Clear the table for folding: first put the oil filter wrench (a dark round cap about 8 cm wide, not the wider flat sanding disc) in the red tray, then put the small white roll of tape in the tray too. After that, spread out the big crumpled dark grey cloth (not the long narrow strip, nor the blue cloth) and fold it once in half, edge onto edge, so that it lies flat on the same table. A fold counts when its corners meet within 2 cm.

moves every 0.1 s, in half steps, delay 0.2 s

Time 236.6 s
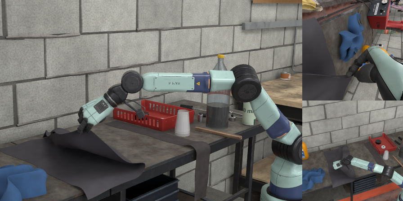C512 R446611628449571549445516418000t499551620i520537620m508555628r490543556l478542551e580569635

R460564414e453600452
R463558423501506503500
R472544441
R483528464500502500500
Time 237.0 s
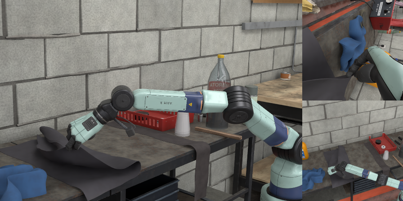C512 R440620615451571550442516420000t499551620i520537620m508556628r490543556l478542551e575581627

hold
hold
R500500500499500502500
hold
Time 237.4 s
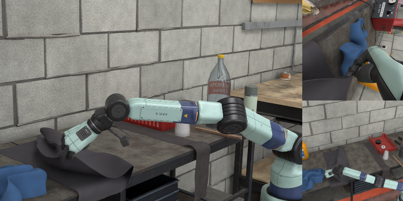C512 R438625609451571551441516421000t499551620i520537620m508556628r490543556l478542551e570591625

hold
hold
hold
hold
